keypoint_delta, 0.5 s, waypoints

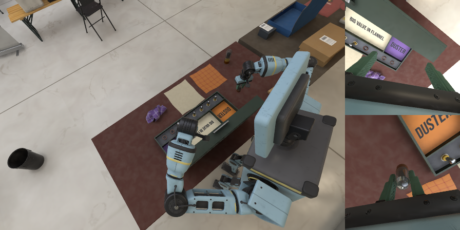R 421 1055 748, 1 100 1, -97 1 -24, 29. L 9 835 261, 0 100 0, -54 0 -84, 110. Base. Camera 2036, -8 89 45, 100 9 0

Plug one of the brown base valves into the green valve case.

R337499412489501510507500489 L500500500 B500500500
